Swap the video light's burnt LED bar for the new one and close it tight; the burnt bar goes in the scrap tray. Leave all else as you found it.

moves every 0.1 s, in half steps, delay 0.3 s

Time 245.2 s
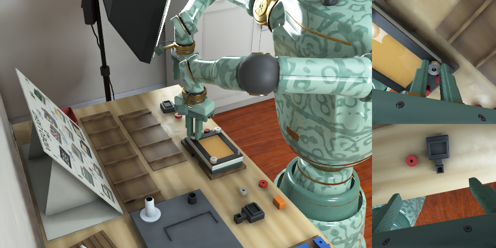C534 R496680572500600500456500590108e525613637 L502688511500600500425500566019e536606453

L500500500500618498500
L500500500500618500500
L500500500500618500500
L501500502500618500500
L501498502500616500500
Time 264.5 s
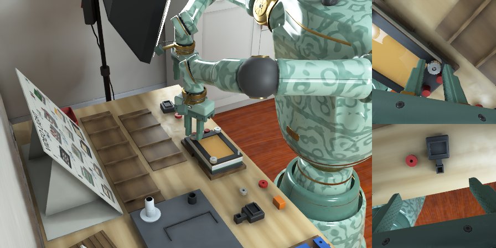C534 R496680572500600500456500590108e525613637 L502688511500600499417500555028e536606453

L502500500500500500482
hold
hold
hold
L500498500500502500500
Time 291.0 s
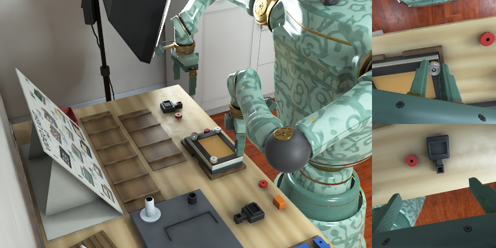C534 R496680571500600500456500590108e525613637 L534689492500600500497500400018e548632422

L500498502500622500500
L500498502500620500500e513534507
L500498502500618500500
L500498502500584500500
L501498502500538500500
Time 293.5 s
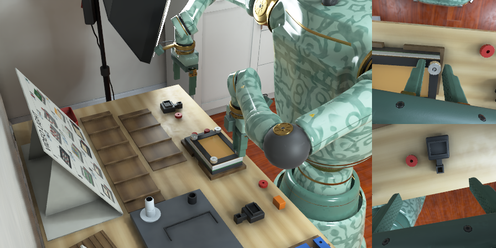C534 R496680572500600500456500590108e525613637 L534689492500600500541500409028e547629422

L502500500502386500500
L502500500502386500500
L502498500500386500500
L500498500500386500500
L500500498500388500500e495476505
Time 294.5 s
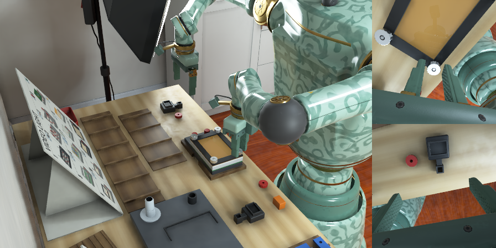C534 R496680572500600500456500590108e525613637 L534689492500600500566500575028e544614424

L500500500500388500500
L502498500500420500500e498486508
L502498500500466500500
hold
hold
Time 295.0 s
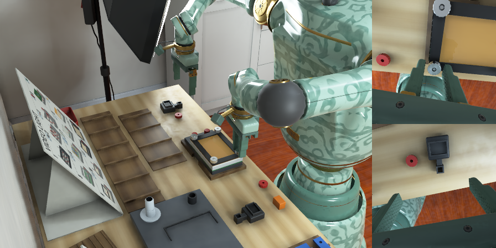C534 R496680571500600500456499590108e525614637 L534689492500600500467500594028e543606427

L500498500500500500482
hold
hold
hold
L500500500500502500500
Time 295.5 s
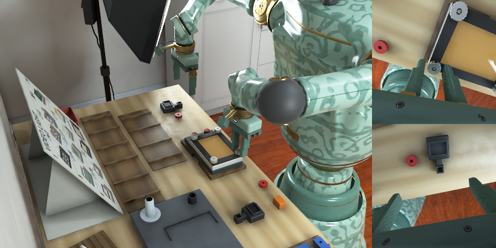C534 R496680572500600500456500590108e525613637 L534689493500600500444500583020e543606427

L500500500500534500500
L500500500500580500500
L500500500500606500500
L500498500500614500500
L501498502500614500500e505532489
L501498502500614498500
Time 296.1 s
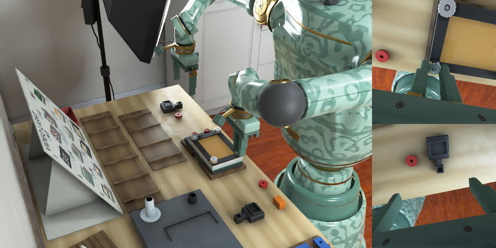C534 R496680572500600500456500590108e525613637 L534689492500600500469500595018e543607426

L501498502500614498500
L501498502500616500500
L501498502500616500500e506532493
L500498502500614500500
L500498502500614500500
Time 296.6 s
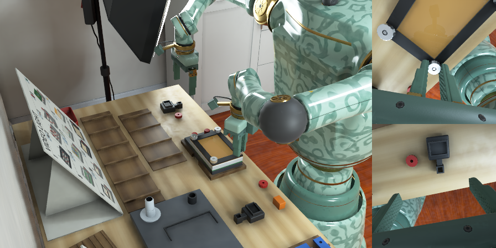C534 R496680571500600500456500590108e525613637 L534689492500600500567500574018e544615424

L499498504500614500500
L501498504500616498500e505532497
L501498502500614498500
L501498502500604500500
L501498502500588500500
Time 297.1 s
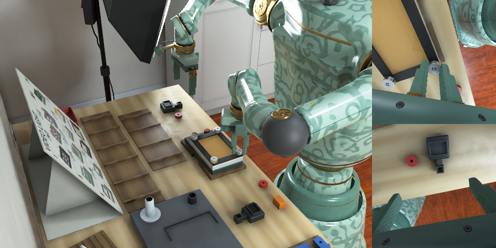C534 R496680571500600500456500590108e525613637 L534689492500600500599500487018e545622422

L501498502500578500500
L501498502500574498500e506522500
L501498502500574498500
L501498502500576500500
L501498502500576500500
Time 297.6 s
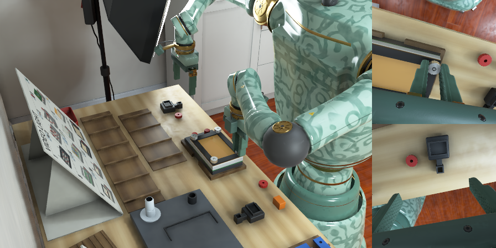C534 R496680571500600500456499590108e525613637 L534689492500600500542500409018e547629422

L501498502500574500500
L502498500500574500500e508522502
L502496500500576500500
L502496500500576500500
L501498502500576500500
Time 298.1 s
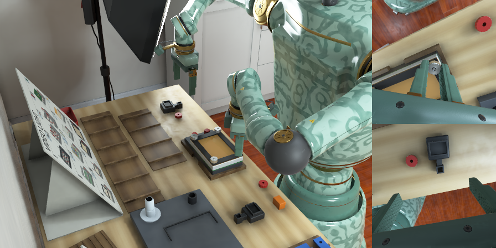C534 R496680571500600500456500590108e525613637 L534689492500600500474500403018e548634422

L501498502500562500500
L502498500500490500500
hold
hold
hold
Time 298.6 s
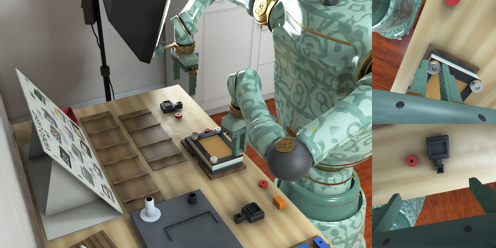C534 R496680571500600500456500590108e525613637 L534689492500600500421500439019e550638423

hold
L500498500500498500515
hold
hold
hold
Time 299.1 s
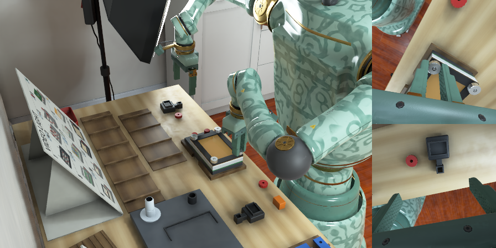C534 R496680572500600500456500590108e525613637 L534689492500600500430500429018e549637422

L502496500
L502478499500504500500
L500456498500508500500
L502436492500510500500
L504424483500512500522e494444482
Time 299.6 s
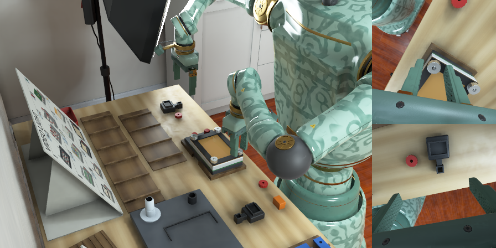C534 R496680572500600500456500590108e525613637 L534689492500600500430500428033e549637422

L509430457500516500500e512452460
L515446432500520500539e534466439
L518462414498520500500e552480427
L519474408499518498519
L519480408499516498500
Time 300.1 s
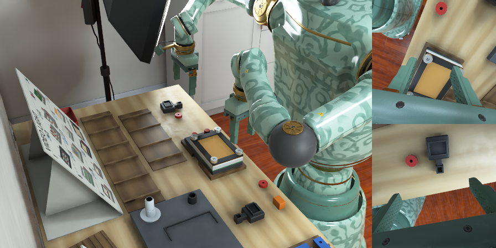C534 R496680572500600500456500590108e525613637 L535673488500600500423500436055e549625417

L519482410498514500512
L518484422498512500500
L514486436499512498504
L510490453499508498500
L507494471500504500500
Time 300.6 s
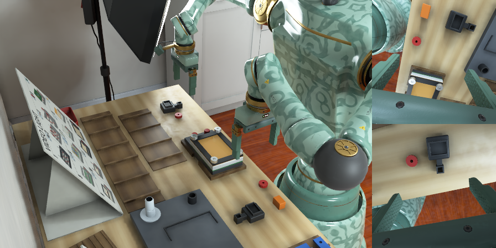C534 R496680571500600500456500590108e525613637 L540665462499600500413499450106e566621398

L504498485
L501498494
hold
hold
hold
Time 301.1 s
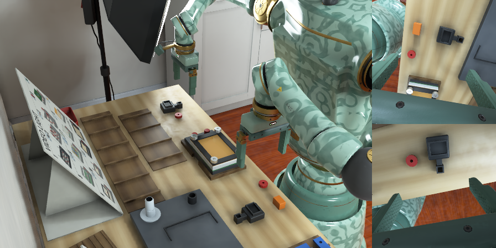C534 R496680572500600500456500590108e525613637 L542663453500600500411500455110e576621391

hold
hold
hold
hold
hold
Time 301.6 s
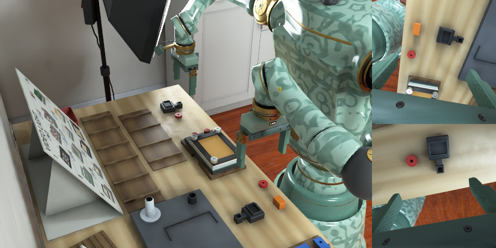C534 R496680571500600500456500590108e525613637 L542663453500600500411500455110e576621391

hold
hold
hold
hold
hold
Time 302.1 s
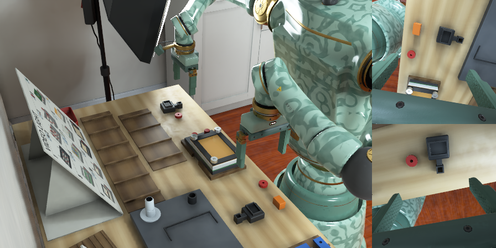C534 R496680571500600500456500590108e525613637 L542663453500600500411500455110e576621391

done
